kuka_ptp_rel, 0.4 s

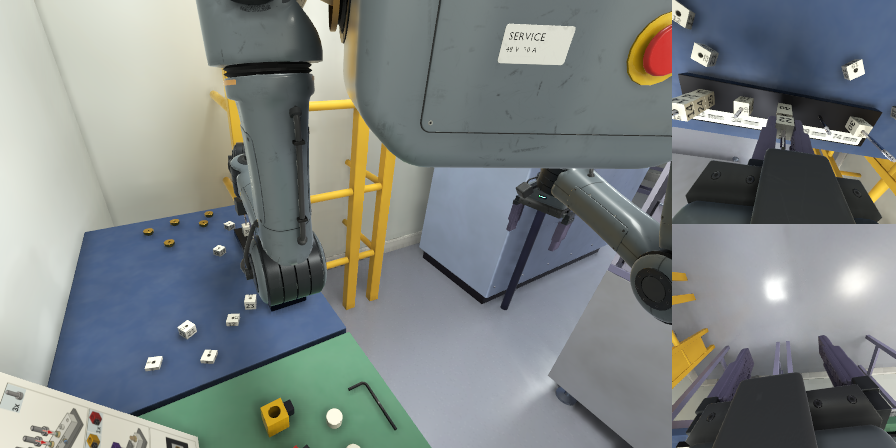R joints -20 8 5 125 32 -108 27, 300 -341 136, 0 0 -100, -87 -50 0, 94. L joints -6 -4 18 108 -11 -101 107, 376 331 88, 0 0 -100, 91 41 0, 23. Torso joints 607. Base. Camera -340 197 538, 86 -8 -50, -7 -100 3

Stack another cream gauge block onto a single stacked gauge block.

L: PTP_REL {A1 -0.16, A2 0.15, A3 -0.13, A4 -0.90, A5 0.12, A6 1.02, A7 0.08}
L: GRIP(40.1)
